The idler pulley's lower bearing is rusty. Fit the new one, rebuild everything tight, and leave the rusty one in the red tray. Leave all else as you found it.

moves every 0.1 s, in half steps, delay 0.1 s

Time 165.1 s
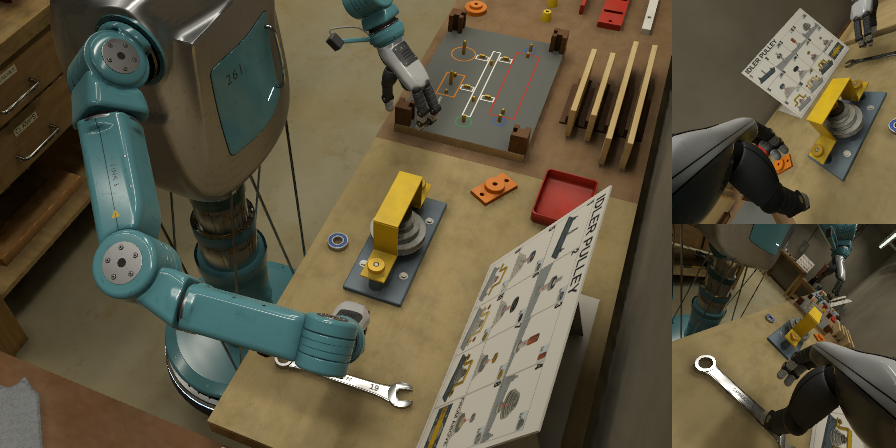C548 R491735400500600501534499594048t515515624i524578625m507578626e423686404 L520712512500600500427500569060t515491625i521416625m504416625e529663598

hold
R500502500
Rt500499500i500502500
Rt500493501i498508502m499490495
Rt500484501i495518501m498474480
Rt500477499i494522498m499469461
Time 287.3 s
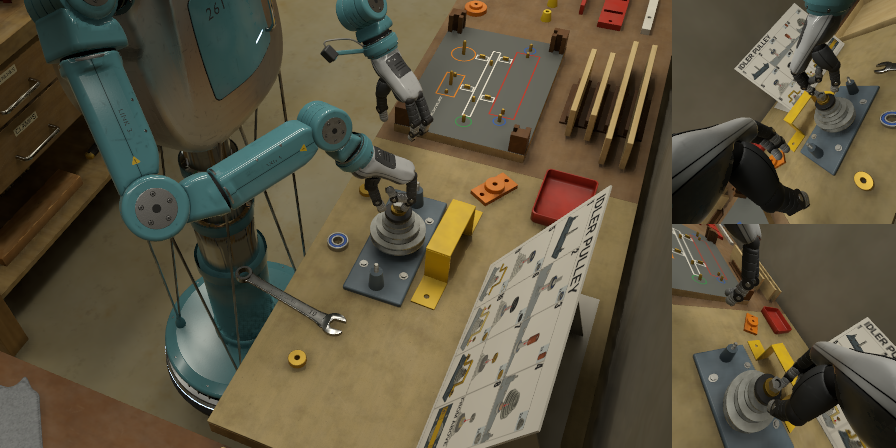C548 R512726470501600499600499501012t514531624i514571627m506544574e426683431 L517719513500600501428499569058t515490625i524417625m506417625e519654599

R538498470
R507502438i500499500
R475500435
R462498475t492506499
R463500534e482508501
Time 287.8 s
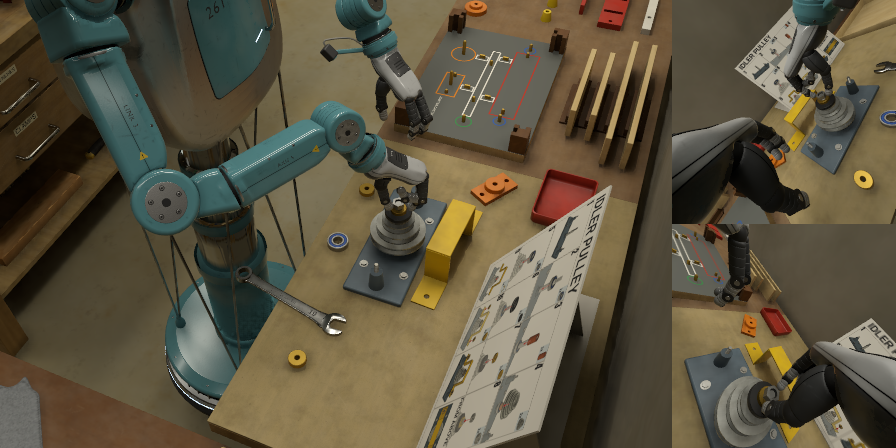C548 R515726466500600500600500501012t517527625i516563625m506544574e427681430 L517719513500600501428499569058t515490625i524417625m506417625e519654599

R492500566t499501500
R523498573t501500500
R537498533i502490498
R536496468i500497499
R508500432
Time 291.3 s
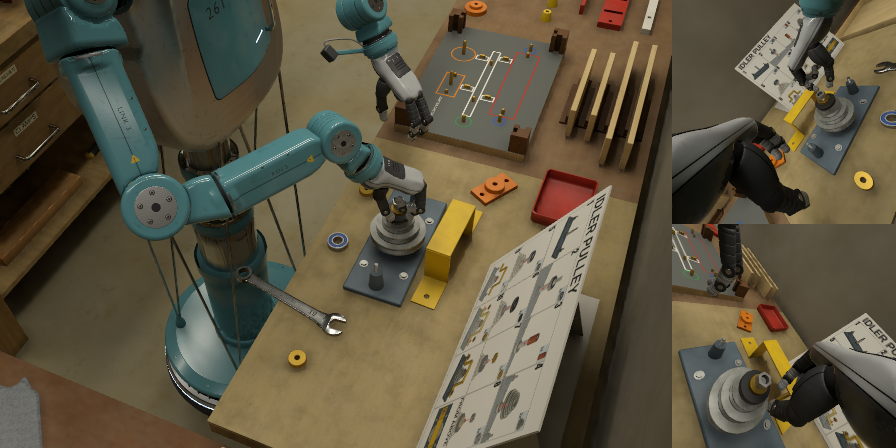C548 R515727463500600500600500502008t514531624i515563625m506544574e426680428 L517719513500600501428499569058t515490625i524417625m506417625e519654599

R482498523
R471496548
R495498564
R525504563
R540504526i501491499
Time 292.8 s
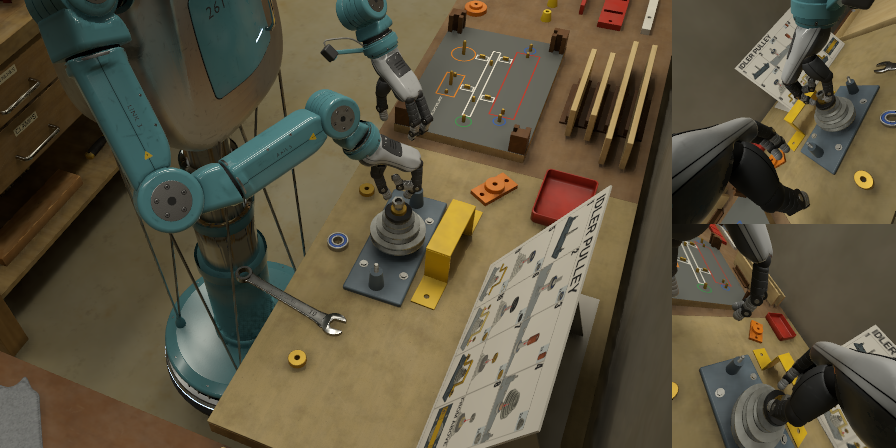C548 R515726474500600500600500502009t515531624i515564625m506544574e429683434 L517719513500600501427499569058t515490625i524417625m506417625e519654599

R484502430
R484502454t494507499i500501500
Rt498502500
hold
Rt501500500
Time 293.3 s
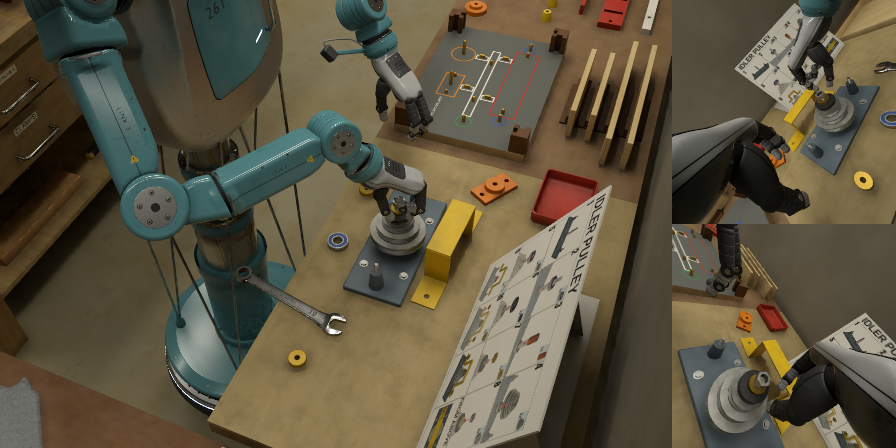C548 R515726463500600500600500502008t515530624i515563626m506544574e426680428 L517719513500600501428499569058t515490625i524417625m506417625e519654599

hold
hold
R481500529
R469500557
R492500568
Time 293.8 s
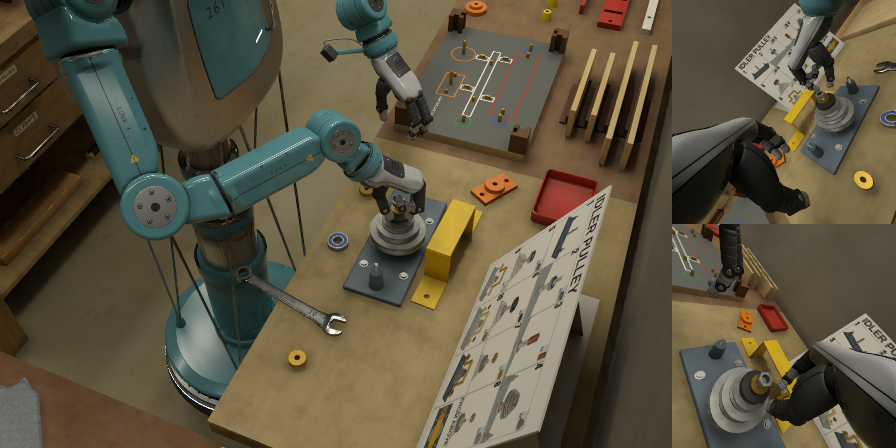C548 R513726465500600500600500502008t515530624i515563626m506544574e425681429 L517719513500600501428499569058t515490625i524417625m506417625e519654599

R524498561
R538498517i502491498
R539496464i500497499e525480486
R513498437i500499500
R485498434t496502499
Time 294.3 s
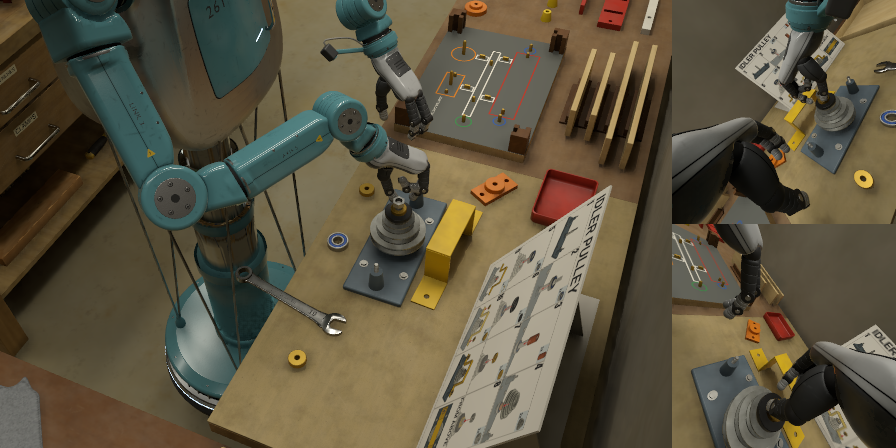C548 R518726473500600500600500502010t519528625i516563625m506544574e431682434 L517719513500600501427499569058t515490625i524417625m506417625e519654599

R485498450t490507498
R491500484
Rt500501500
hold
hold
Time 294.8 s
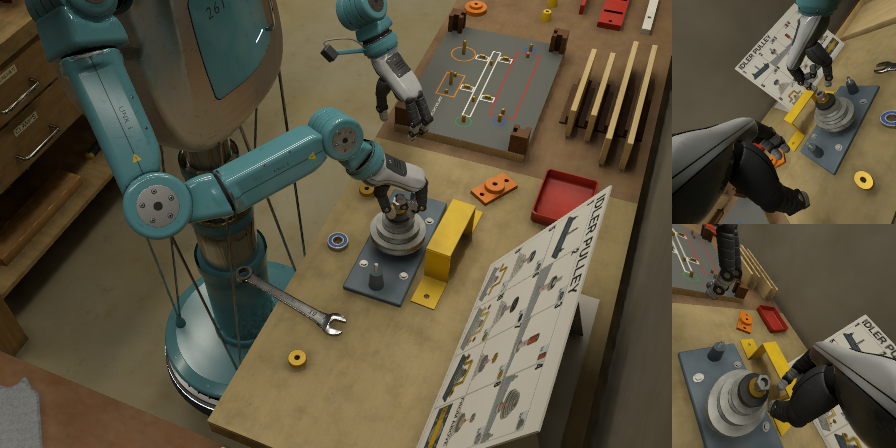C548 R515726463500600500600500502008t514530624i516563626m506544574e426680428 L517719513500600501428499569058t515490625i524417625m506417625e519654599

hold
hold
hold
R499500514500520500500t500494500i500506500
R499502526500540500500t500493500i500507500
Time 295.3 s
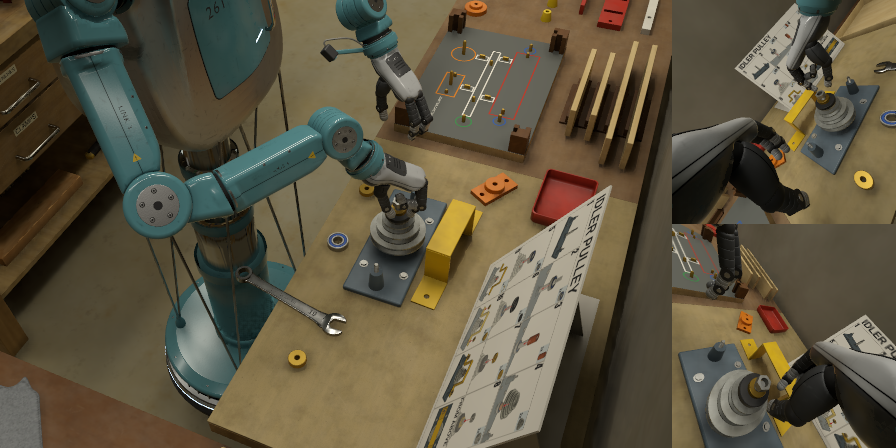C548 R515726463500600500600500500009t515530624i516563626m506544574e426680428 L517719513500600501428499569058t515490625i524417625m506417625e519654599

R500502535500546500500
R499502530500542500500
R499502518500526500500
hold
hold
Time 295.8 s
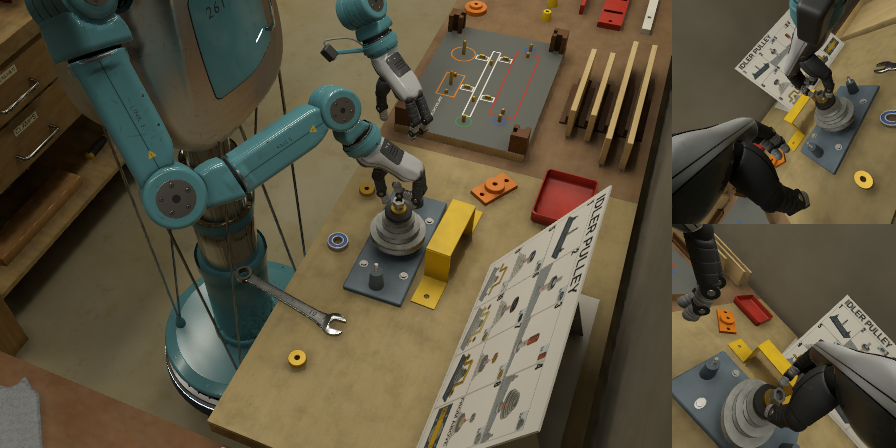C548 R515726470500600501595500468019t515524624i516570626m506544574e429687439 L517719513500600501428499569058t515490625i524417625m506417625e519654599

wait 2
Rt500503500i499497500
Rt500505500i499495500
Ri500495500
Rt500504500i500494500
Rt500504500i501494500
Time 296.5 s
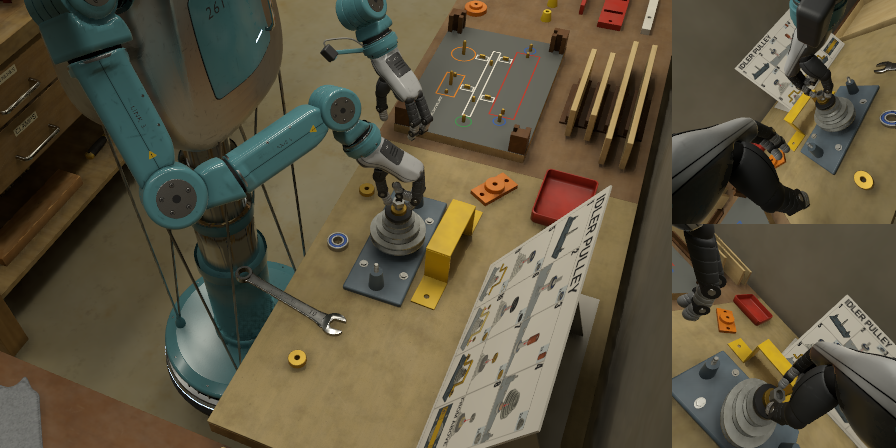C548 R515726470500600500595500469013t515528624i515566626m506544574e429687440 L517719513500600501428499569058t515490625i524417625m506417625e519654599

Ri501494500
Rt500499500i501494500
Rt500503499i500495498
Rt501512497i501489496m500500497
Rt502520494i503483493
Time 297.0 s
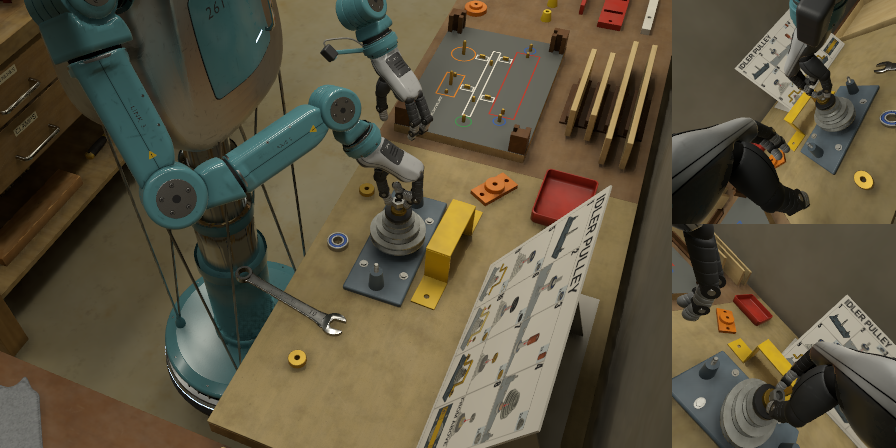C548 R515726470500600500595500469008t515529624i516560626m506544574e429687440 L517719513500600501428499569058t515490625i524417625m506417625e519654599

Rt502520493i503483493m500500497
Rt502520494i503481493m500500497
Rt502519494m500500497
Rm500500497
Rm500500497
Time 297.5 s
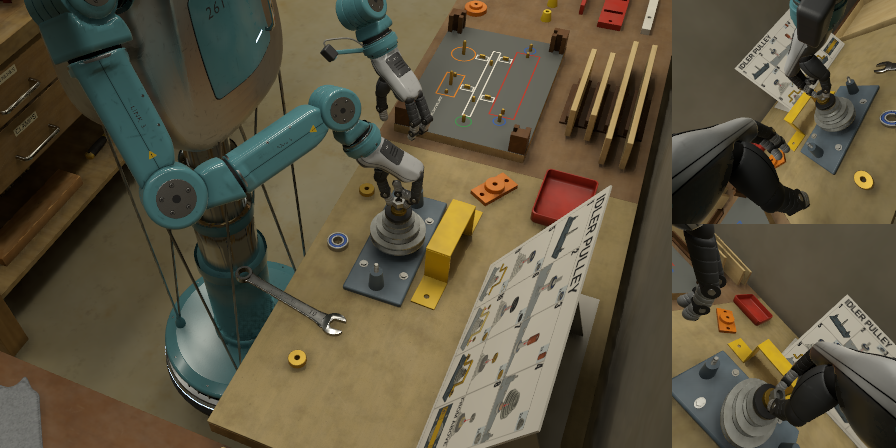C548 R515726470500600500595500469006t515531624i516559626m506544569e429687440 L517719513500600501428499569058t515490625i524417625m506417625e519654599

hold
R498498500m500500497
R498496500
R498496500m500500497
R498496500
R498496500
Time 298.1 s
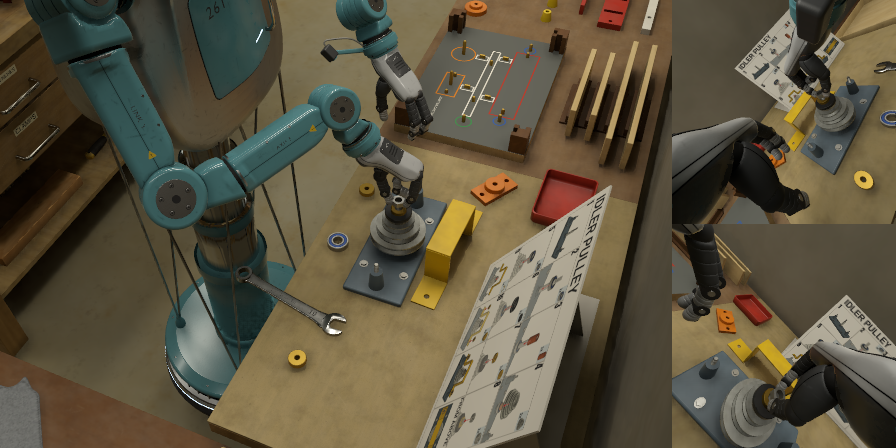C548 R515725470500600500595500469006t515531624i516559626m507544565e429687439 L517719513500600501428499569058t515490625i524417625m506417625e519654599

R500494500
R500494500
R500494500
R500496500
hold
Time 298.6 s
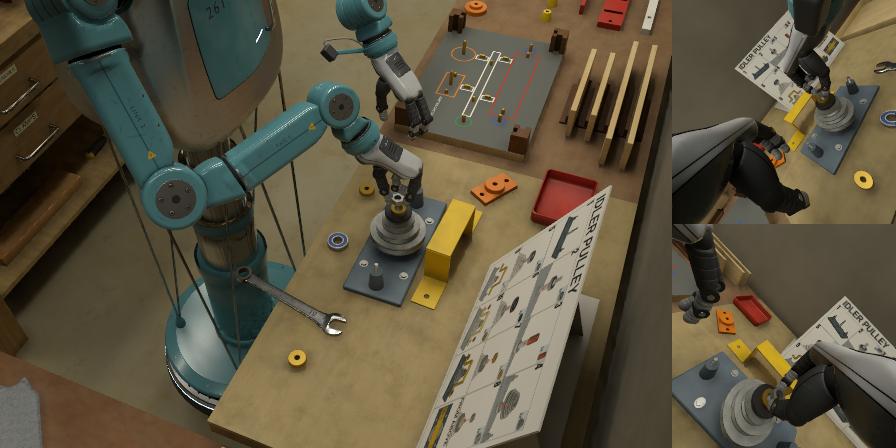C548 R514724470500600500595500469006t515531624i516559626m507544564e429687439 L517719513500600501428499569058t515490625i524417625m506417625e519654599

hold
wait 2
R499486494 L498500479t500505499i500495500m500495500
R497474483 L496498457t500510499i500490500m500489500
R491482458 L492500431t500509500
R488502433 L491502415
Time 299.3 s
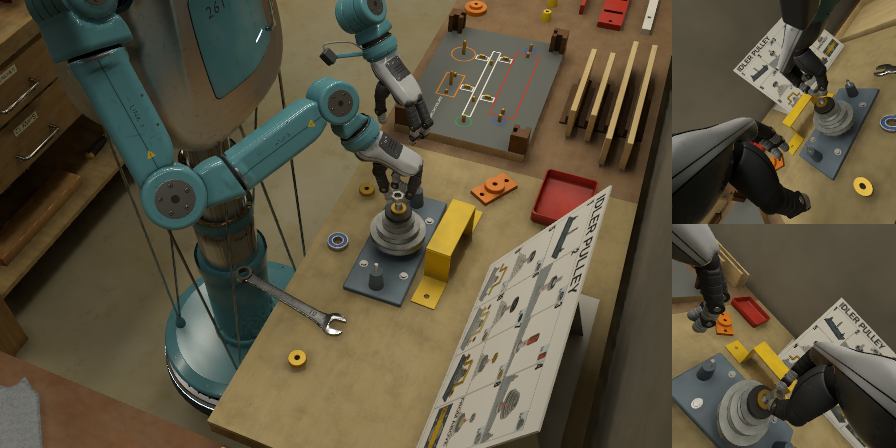C548 R514721469500600500595500469006t515531624i516559626m507544564e429686438 L517718509500600501428499569067t515494624i524412625m506412625e520655595

R487524414 L491506401e497512406
R487538404 L494506397e491508401
R485546404 L492504397e483506401
R482550407 L490504401e476506408
R483556416 L493518417e473510426
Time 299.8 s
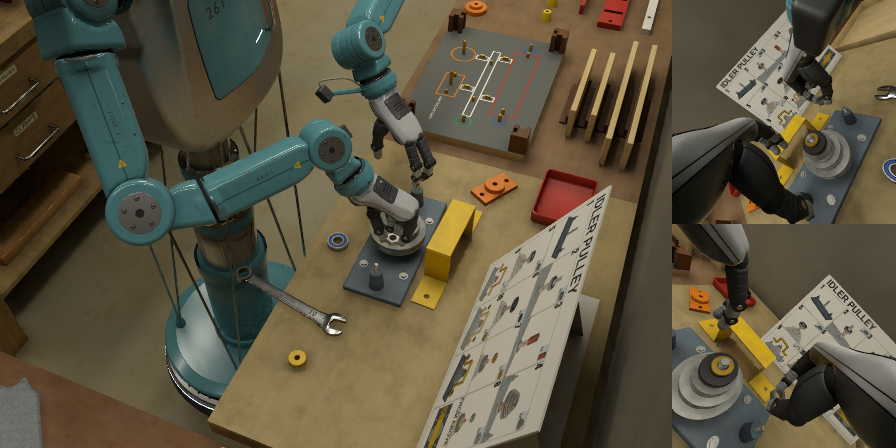C548 R511728447500600500595500469006t515531624i516559626m507544564e419682427 L515720484500600501427499569078t515500625i524407625m506406625e518658570

R483566424 L497540440e471518446
R488568431 L497560469e473526471
R493564440 L498566489
R496556457498500502500 L500558502
R498544475 L501542504
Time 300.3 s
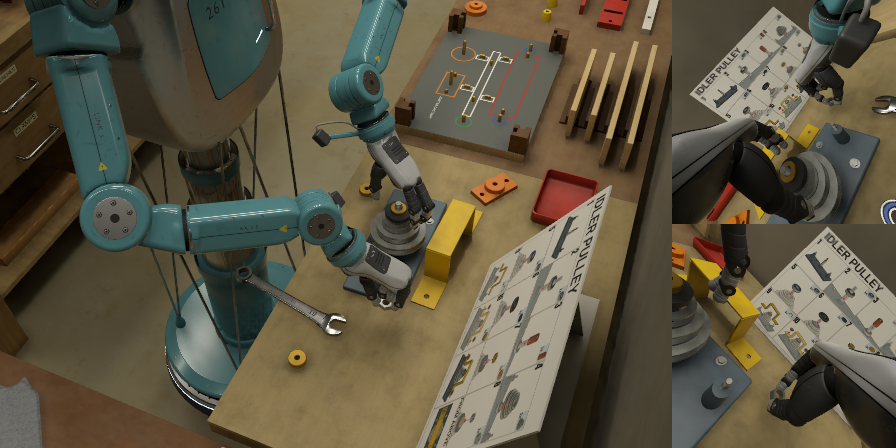C548 R507744427500600501595500469006t515531624i516559626m507544564e414680423 L514731470500600501427499569078t515500625i524407625m506406625e510663556

R501534492500500500500 L501522504
R502528500
R502518502
hold
hold
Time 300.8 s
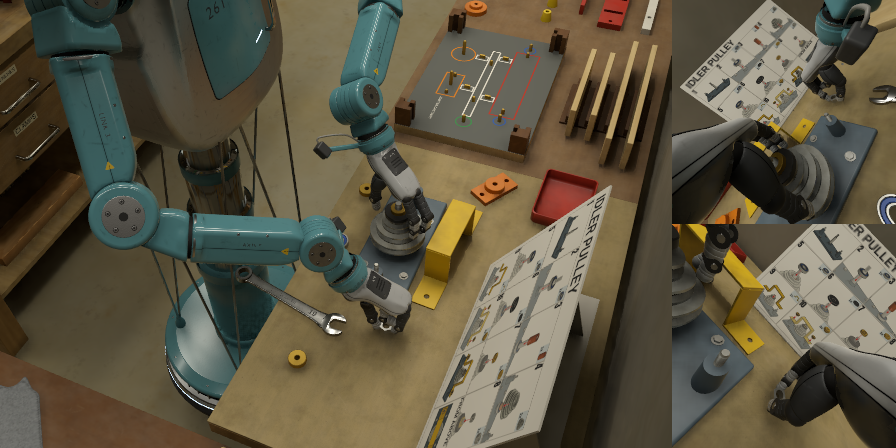C548 R508753424499600500595501469006t515531624i516559626m507544564e415682426 L514736470500600501428499569078t515500625i524407625m506406625e509666556

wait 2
Lt500496500i500505500m500506501
hold
Lt500496500i500505500m500505500
Lt500496500i500505500m500505500
Lt500496500i500505500m500500499
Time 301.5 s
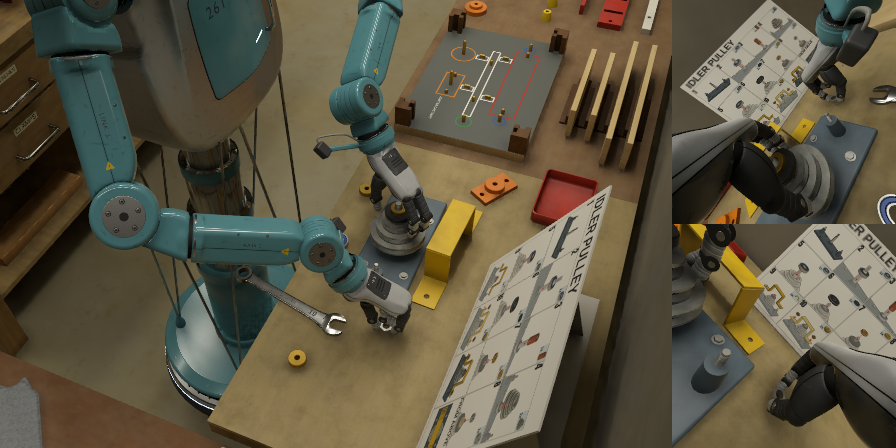C548 R508753424499600500595501469006t515531624i516559626m507544564e416682426 L514736470500600501428499569070t515496625i524412625m506411626e509666556

Lt500496500i500505500
Lt500496500i500505500m500499500
Lt500496500i500505500
Lt500496500i500501500
Lt500496500
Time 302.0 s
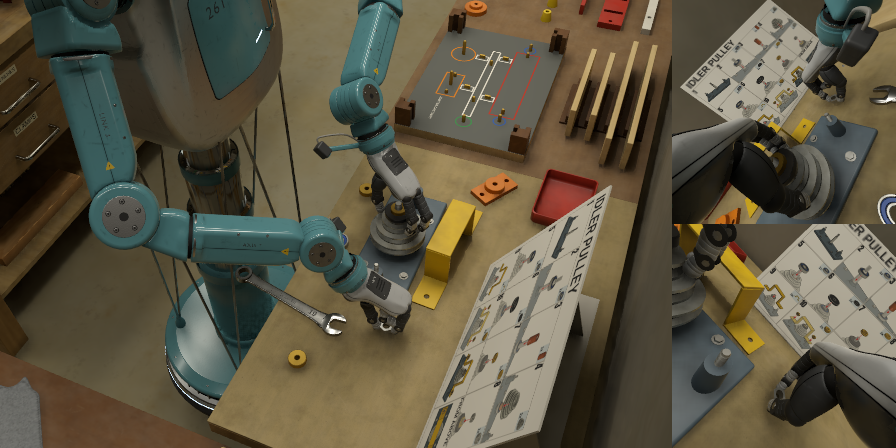C548 R508753424499600500595501469006t515531624i516559626m507544564e416682426 L514736470500600501428500569061t516490625i524418625m506411625e509666556

Lt500496500
Lt500496500
Lt500496500
Li499503500m500503500
Lt501484497i499509499m500509499
Lt502472494i499516498m500515498
Lt502469492i499517498m500517497
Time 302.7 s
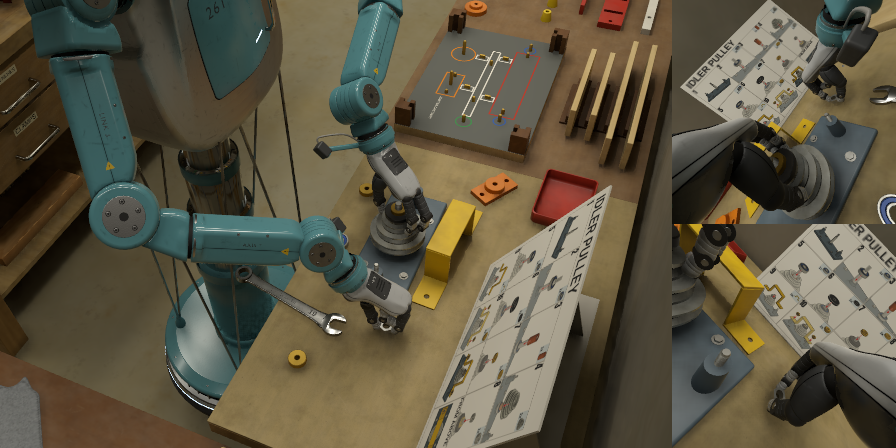C548 R508753424499600500595501469006t515531624i516559626m507544564e416682426 L514736470500600501428499569052t515484624i524418625m506415625e509666556

Lt502467491i498520497m500514497
Li498521497
hold
Lt503467491
Rt501510498i502490497 L500492500
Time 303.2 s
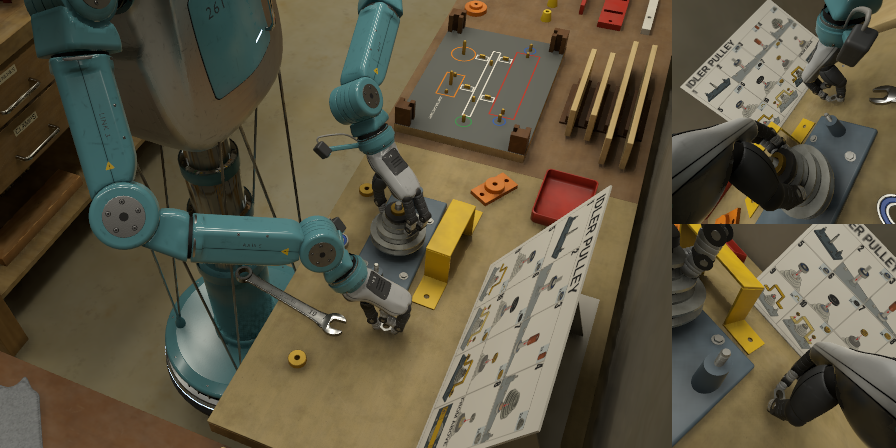C548 R508753424499600500595501469006t515531624i516559626m507544564e415682426 L514736470500600501427499569050t515483624i524419625m507417625e509666557

R498500500t500499500i500499500 L502476500
Ri500501500 L504460499
R498502500t500499500i500502500 L502450498
R500496502t500499500 L500448500e518472503
R500484502t500498500i499503500 L500446498e518470501
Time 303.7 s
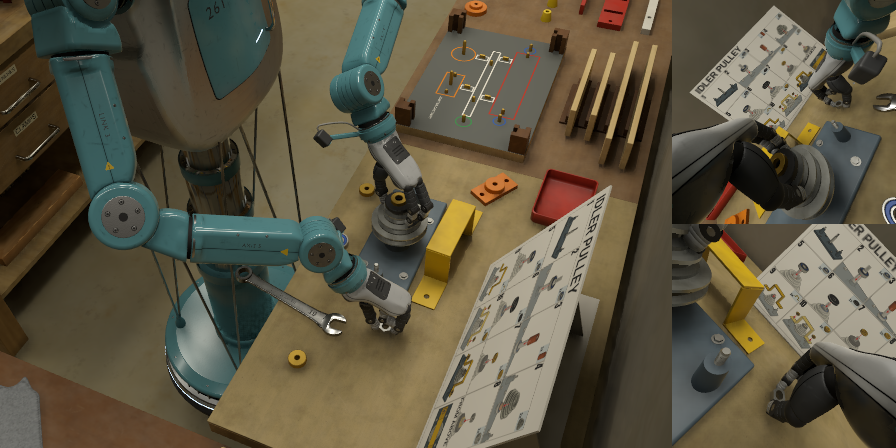C548 R507753424499600500595501469009t515528624i516561626m507544564e415682426 L514729471500600501427499569050t514483624i525420626m507418625e511664558

R495466503500498500500 L500442498e518472503
R488450508500496500500i499503500m500500502 L500444500e516476503
R476438518500492500500t500501500m500499505e469474468 L502446502t505468490e515476505
R460432527500486500500m500500504 L503448505e515476507
R447432533500484500500m500500507 L509454520e518476522
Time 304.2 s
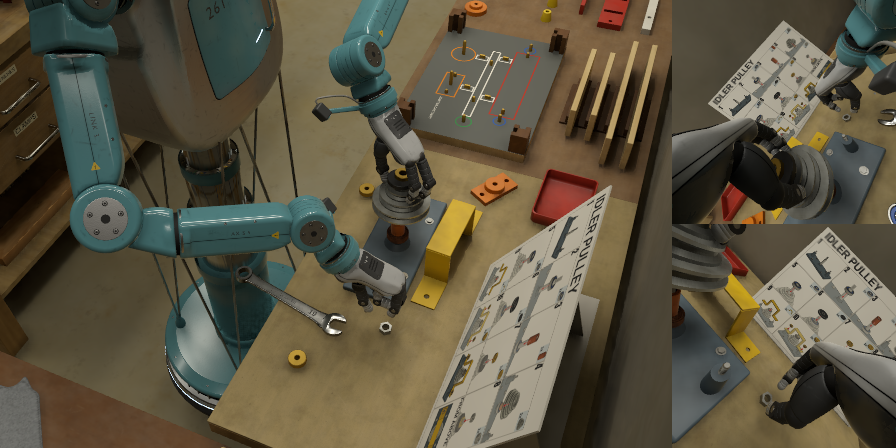C548 R504741427500600500596500473012t515527624i515565626m507543567e411679421 L515715471500600501428500569048t515482624i525421626m506417625e515657558

R441434536500482500500i500500499 L520466546e524482547
R440434538502482500500m499500505 L529482566e526486570
R444434541502482502500 L533498575e521492577
R451440536500484502500 L533512575500502500500e514498578
R460452529500488500500m500500501 L532524571e509502575
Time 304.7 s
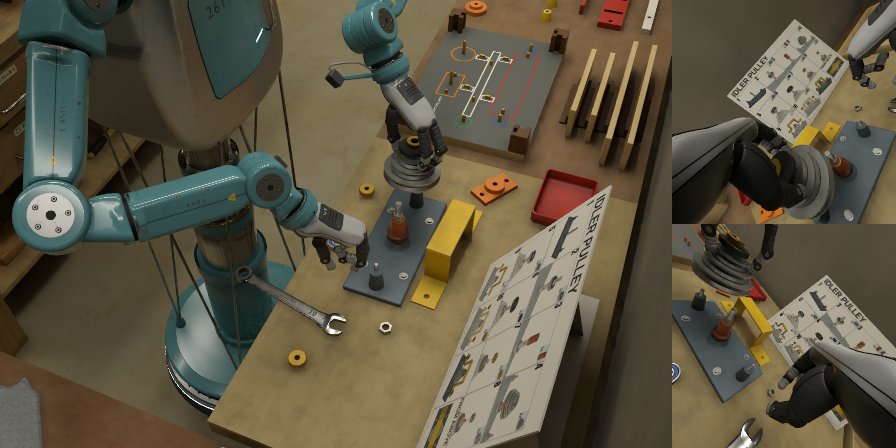C548 R489723436500600499599500489012t515528624i515565625m506544574e398668412 L521710485500600500428500569047t516482624i525421626m506417625e520653571

R472468519502492500500 L532532571e503504572
R486486510 L534536571e497502571
L534540573e493502570
L530542570e490504565
L526552560e489512551
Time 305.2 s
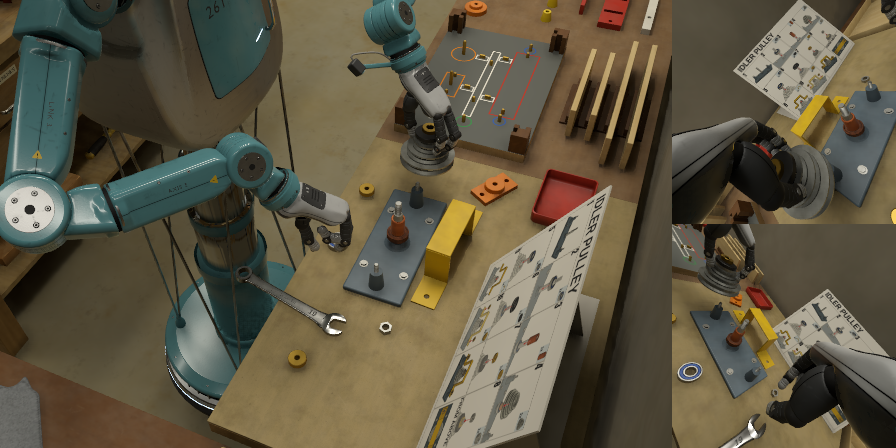C548 R484718440500600500600500493012t515528624i515565625m506543574e394663409 L530720504500600500428500570047t516482624i525421626m506417625e520654591

L520568544e484522530
L515572529e483528513
L512562523e487524506
R500500500 L505550517e489520502
L502538511e490516500
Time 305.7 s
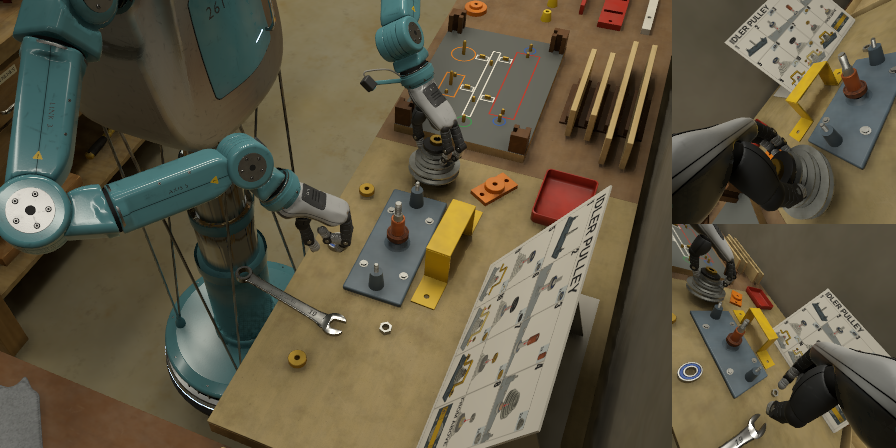C548 R484718440500600500600500493012t515528624i515565625m506543574e394664409 L534738514500600501428499570047t516482624i525421626m506417625e517660598

L499528504e492514497
L500522500e495512495
L500514500e497508495
L500506500t502469491m500514497e498504498
L500502502e498502500
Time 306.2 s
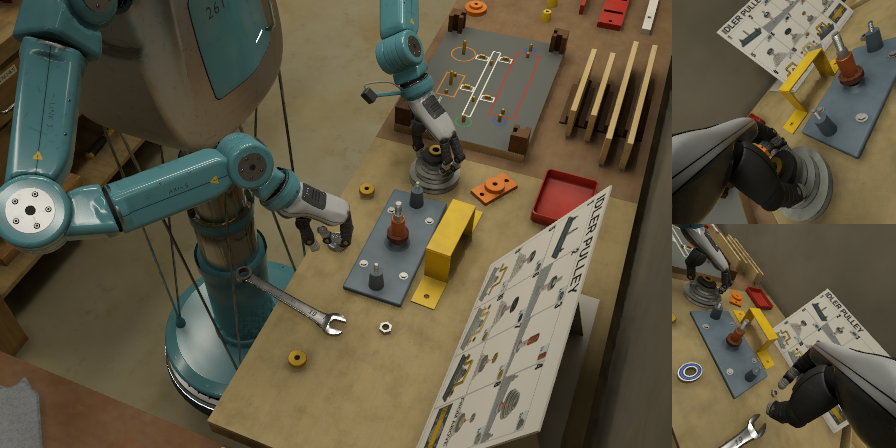C548 R484718440500600500600500493012t515528624i515565625m506543574e394664409 L534744515500600500428500570047t517482624i525421626m506417625e515663597

Le498502500
hold
hold
hold
L500496500
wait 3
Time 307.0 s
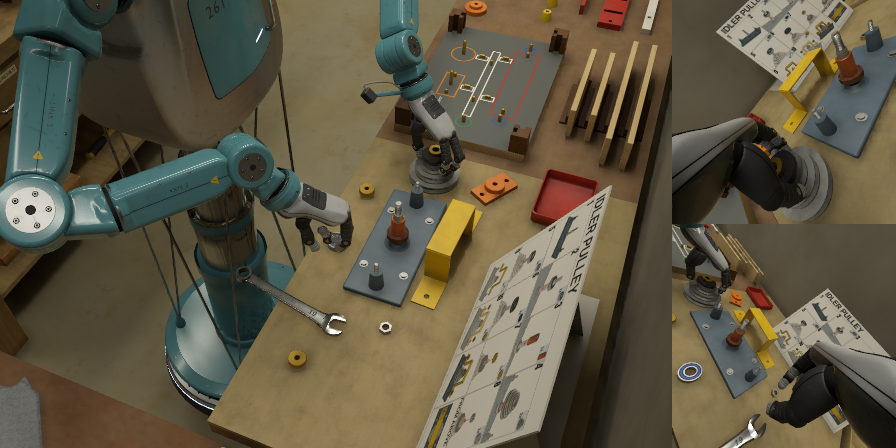C548 R484718440500600500600500493012t515528624i515565625m506543574e394664409 L534744515500600501428499570047t516482624i525421626m506417625e515663597

L500496500500500500500
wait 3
L500502500t501478495i498513498m500510498
L500502498t500493499i499504500m500503500
L500502498498500500500t500501500i500499500m500499500
Lt500501500i500498500m500499500
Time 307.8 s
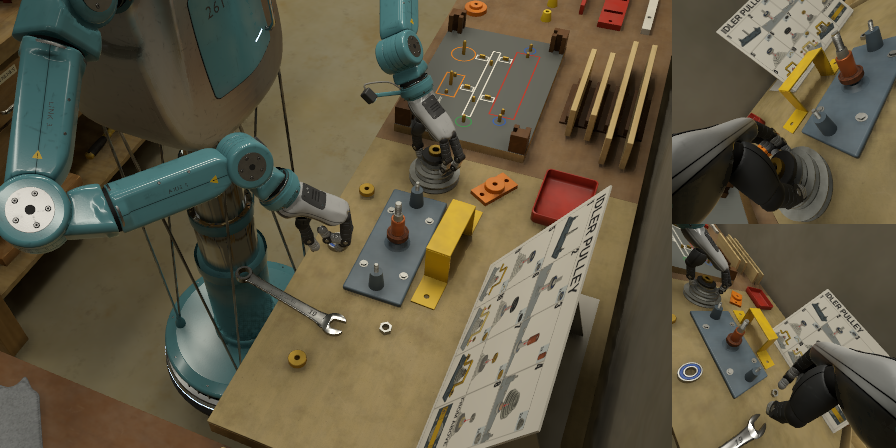C548 R484718440500600500600500493012t515528624i515565625m506543574e394664409 L534744515500600501428499569049t516483624i525421626m506417625e515663597

Lt500501500i500498500m500498500
L500502500t500501500i500497500m500497500
Lt500507500i500494500m500494500
Lt500514499i500490499m500489500
Lt500511500i499493500m500493501
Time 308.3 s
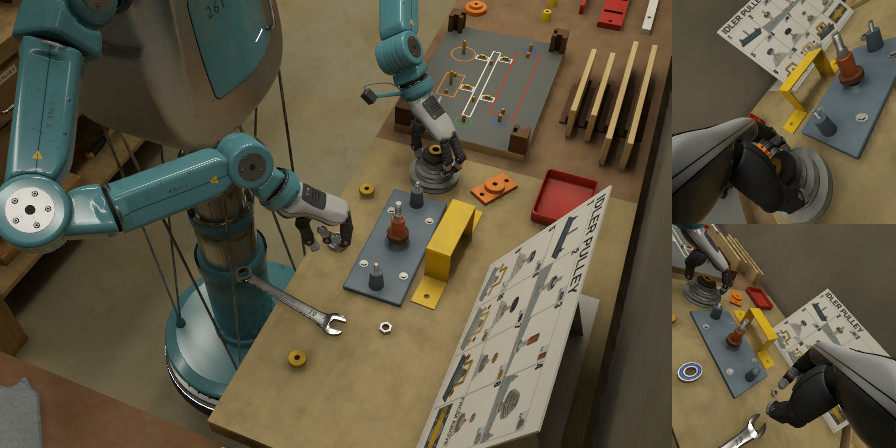C548 R484718440500600500600500493012t515528624i515565625m506543574e394664409 L534744515500600500428500570060t516489624i525415626m506412625e514664597

Lt500505500i499497500m500497500
Lm500502500
Lt499499500m500504500
L498496500
L498476502
L500454500
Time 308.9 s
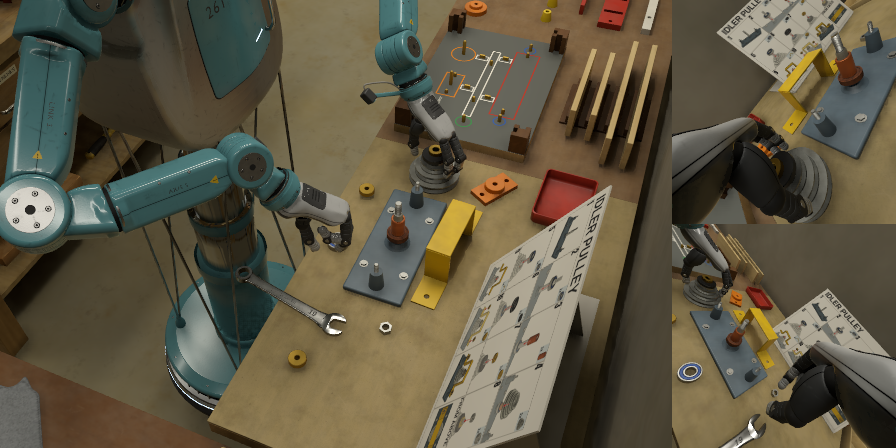C548 R484718440500600500600500493012t515528624i515565625m506543574e394664409 L534744515500600500428500570072t515497624i524410626m506409625e514664597

L499438494
L493434482
L484440454e518480469
L472454430e517490442
L462464416e510500424
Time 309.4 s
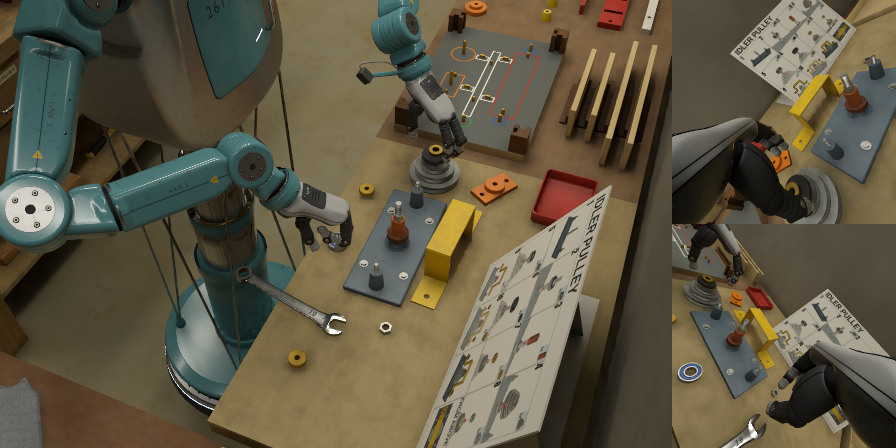C548 R484718440500600500600500493012t515528624i515565625m506543574e394664409 L532728508500600500428500570072t515497624i524410626m506410625e518658597

L459468411e503504417
L458468407e498504410
L458472405e490504407
L459484403e483506405
L459500409e476510410
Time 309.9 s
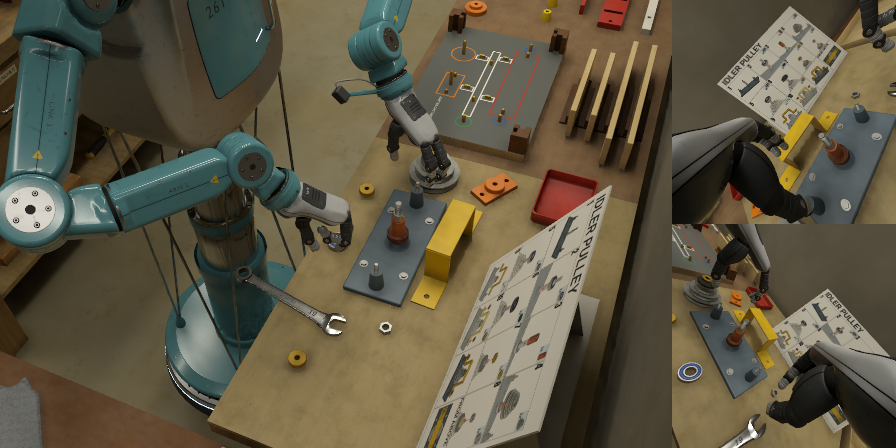C548 R484718440500600500600500493012t515528624i515565625m506543574e394664409 L521720484500600500428500569072t515497624i524410626m506410625e518658575

L468526431e470518430
L478548455e468524454
L490564478e470530474
L497568491e476530488
L502560498
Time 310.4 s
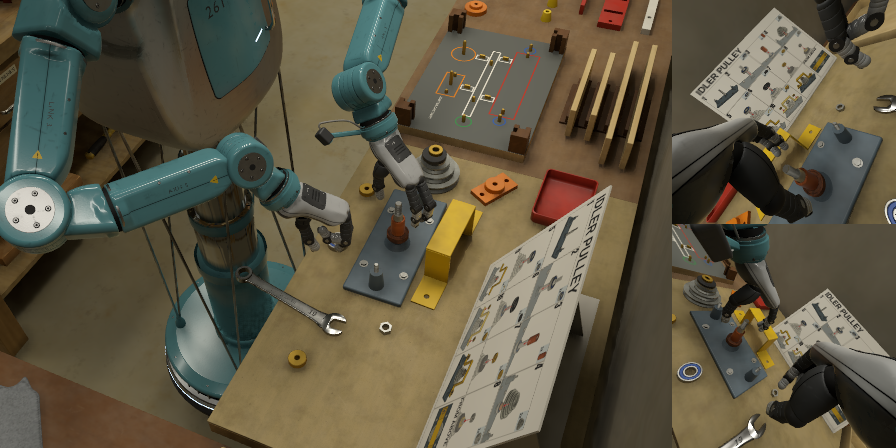C548 R484718440500600500600500493012t515528624i515565625m506543574e394664409 L515731470500600501428499569071t515497624i524410626m506410625e511663558

L500542500
L500522500
hold
hold
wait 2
Lt500496500i500502500m500503500
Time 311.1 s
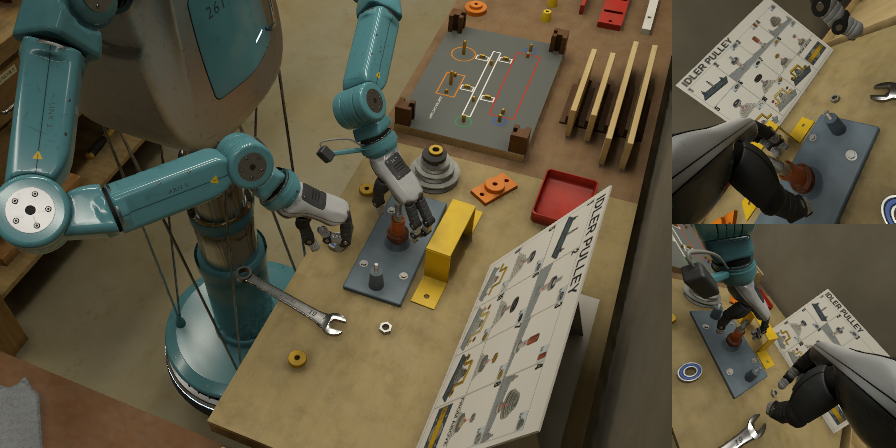C548 R484718440500600500600500493012t515528624i515565625m506543574e394664409 L515739470500600500428500570071t515497624i524410626m506410625e507668557

Lt500494500i500504500m500505500
Lt500494500m500505500
Lt500495500i500504500m500505500
Lt500495500i500504500m500505500
Lt500495500i500504500m500505500
Lt500496500i500504500m500505500
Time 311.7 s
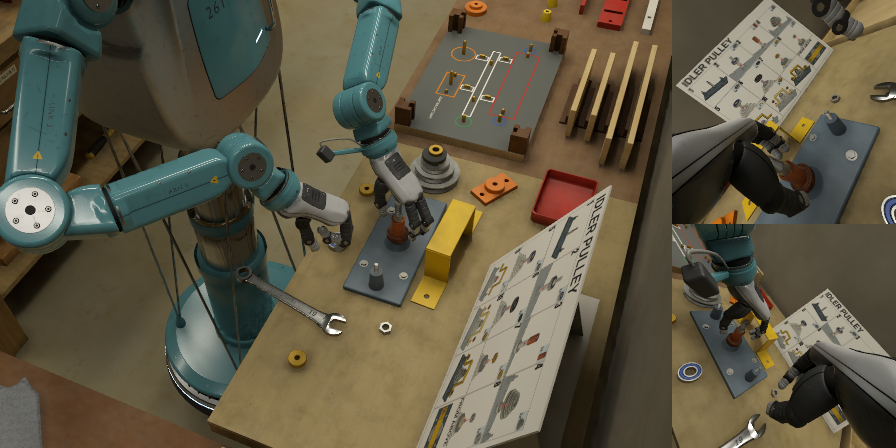C548 R484718440500600500600500493012t515528624i515565625m506543574e394664409 L515738470500600500428500570057t515489624i524416626m506417626e507668557

Lt500496500i500505500m500505500
Lt500496500i500505500m500505500
Li500505500m500505500
Lt500496500i500505500m500505500
Li500505500m500505500
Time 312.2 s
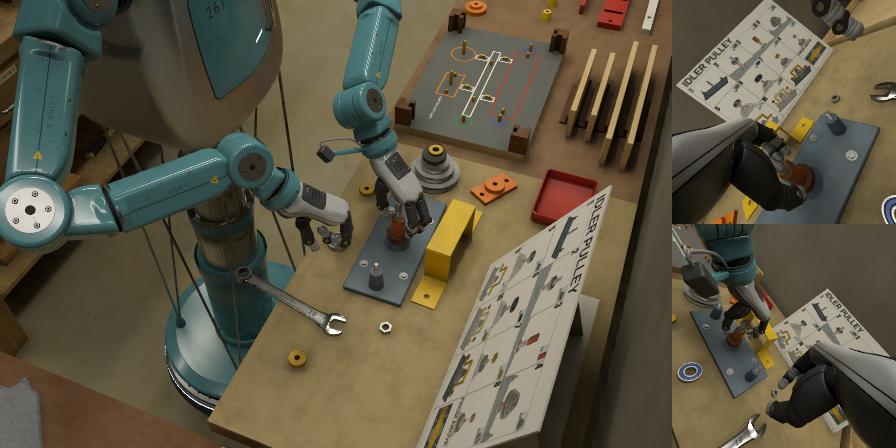C548 R484718440500600500600500493012t515528624i515565625m506543574e394664409 L515738470500600500428500570044t515483624i524423626m506425626e507668557

Lt500496500i500506500m500505500
Lt500496500i500506500m500505500
Lt500496500i500506500m500505500
Lt500496500i500506500m500506500
Lt500496500i500506500m500506500
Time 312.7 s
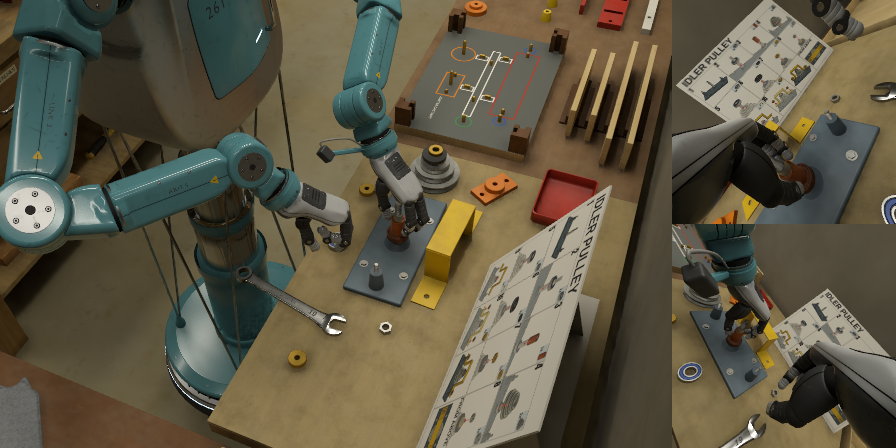C548 R484718440500600500600500493012t515528624i515565625m506543574e394664409 L515738470500600500428500570030t515478624i524432626m506433626e507668557

Lt500496500i500506500m500506500
Lt500496500i500506500m500506500
Lt500495500i500506500m500506500
Lt500501500i500507499m500500499
Lt500495499i500503499m500503498
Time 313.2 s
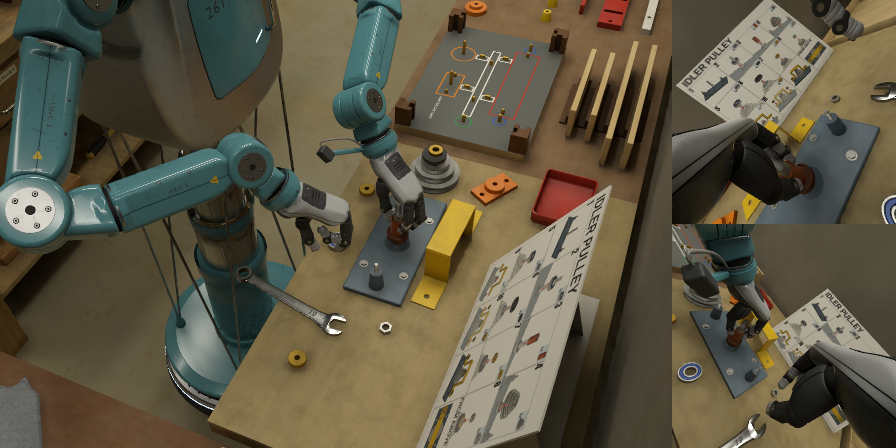C548 R484718440500600500600500493012t515528624i515565625m506543574e394664409 L515738470500600500428500570019t515474625i524440626m506440626e507668557

Lt501488497i499504498m500506497
Lt501484496i498505498m500507497
L500500502t501488497i499505498m500505498
L500496500m500506498
L502478500
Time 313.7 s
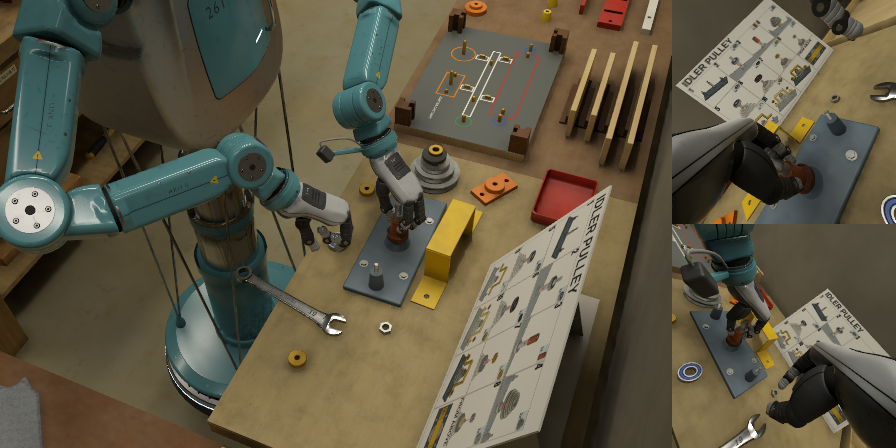C548 R484718440500600500600500493012t515528624i515565625m506543574e394664409 L515738470500600500428500570017t516473624i524441626m506440626e507668557

L502456500
L502442502
L502434500e523468506
L500432498t500487497i498506498m499507497e522466500
L494434499t501486496m499508496e518468501
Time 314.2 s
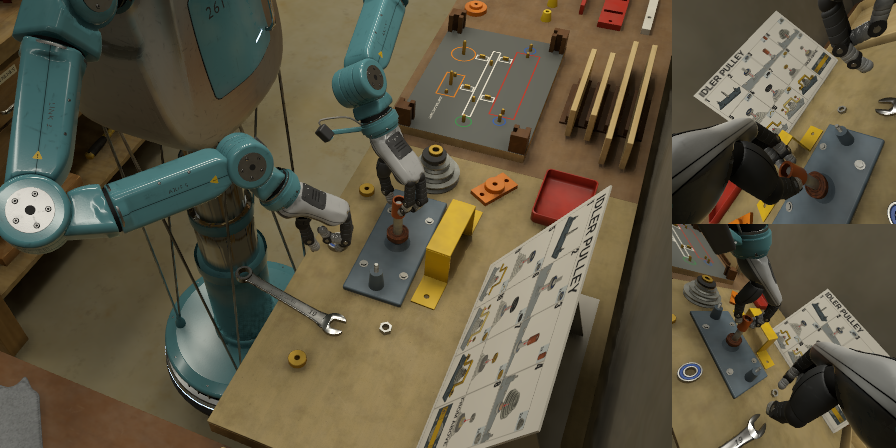C548 R484718440500600500600500493012t515528624i515565625m506543574e394664409 L515725470500600500428500570017t516473624i524441625m507440626e511663558

L482442511t501484496i498507498
L466460528
L453506544
L448550554i499507497
L450578552e484544534
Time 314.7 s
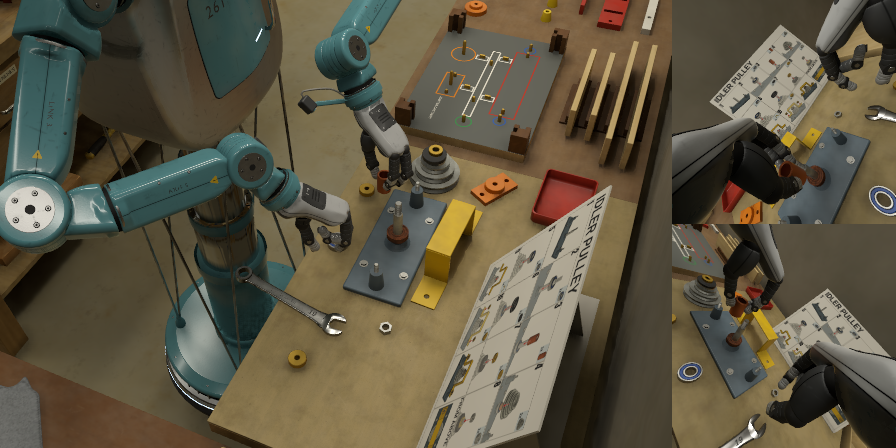C548 R484718440500600500600500493012t515528624i515565625m506543574e394664409 L507718477500600500428500570016t516472624i524441626m506440625e515660562

L455588545e479544527
L458590539e474546522
L460586531e471544517
L471570523e474536511
L483554513e479524506
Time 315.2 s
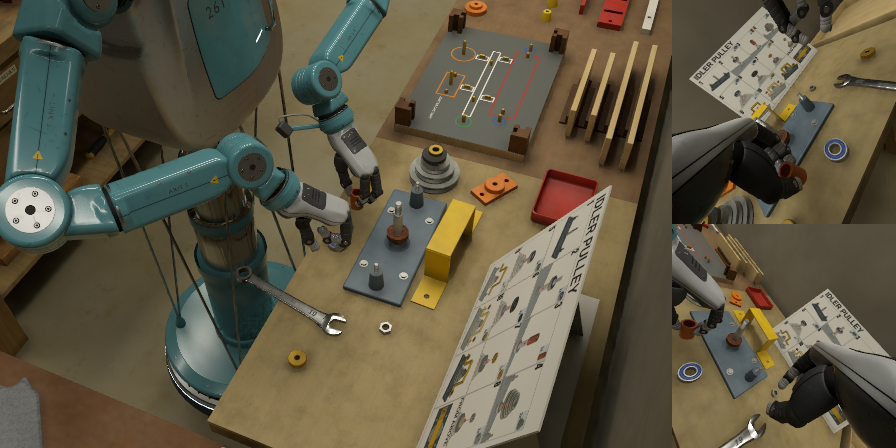C548 R484718440500600500600500493012t515528624i515565625m506543574e394664409 L496741487500600500428500569016t516472624i524441625m506441625e509672569

L493542507e486516501
L496530501
L500516500
hold
hold
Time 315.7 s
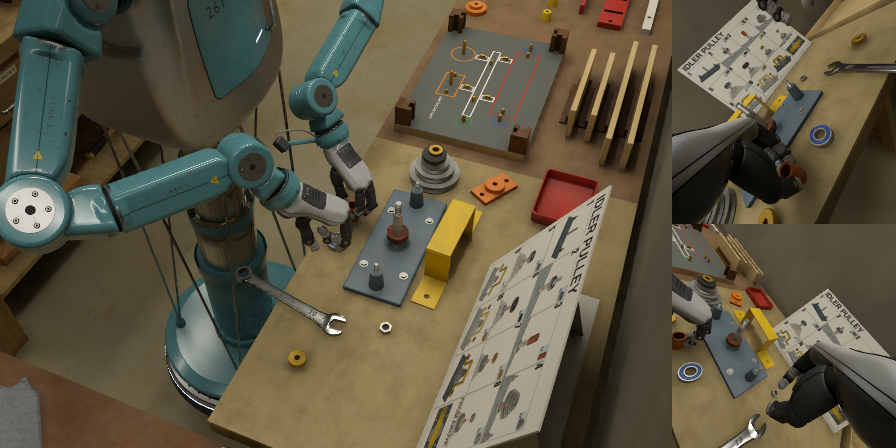C548 R484718440500600500600500493012t515528624i515565625m506543574e394664409 L495749489500600500428500570016t516472624i524441625m506441625e505676570

hold
hold
Lt501489497i499505499m500506498
Lt500497499i500501499m500502499
Lt500501500i500499500m500499500
L498500502t500501500i500499500m500499500
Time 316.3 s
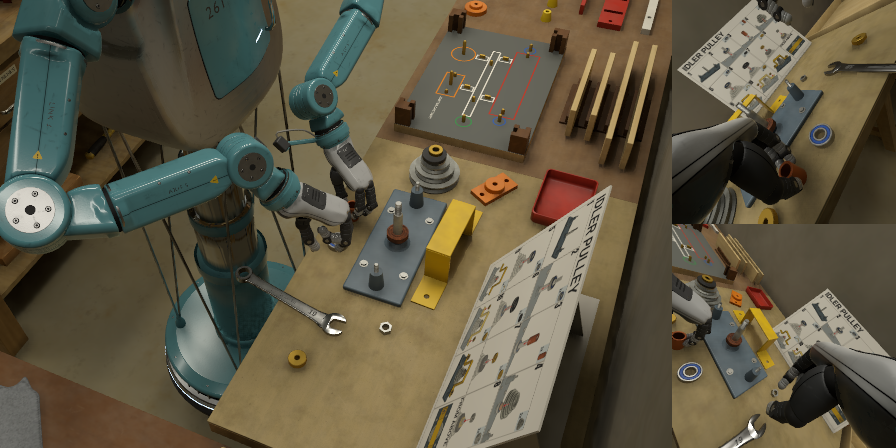C548 R484718440500600500600500493012t515528624i515565625m506543574e394664409 L495749489500600500428500570018t516473624i524441625m506440626e505676570

Lt500501500i500498500m500498500
Lt500502500i500498500m500498500
L500500500t500506500i500492500m500491500
Lt500510500i500486500m500487500
Lt500514500i500483500m500483500
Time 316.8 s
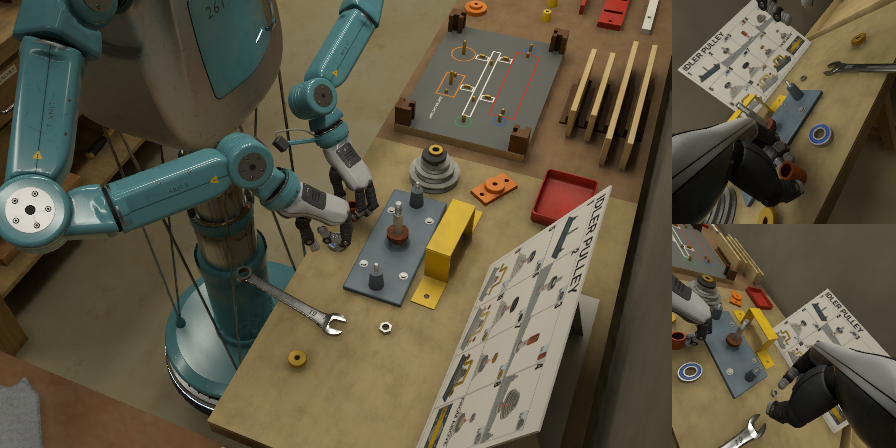C548 R484718440500600500600500493012t515528624i515565625m506543574e394664409 L494749489500600500428500570029t515478624i524435625m506433626e505676570

Lt500510500i500487500
Lt500504500
hold
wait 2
L500494500
L500476500
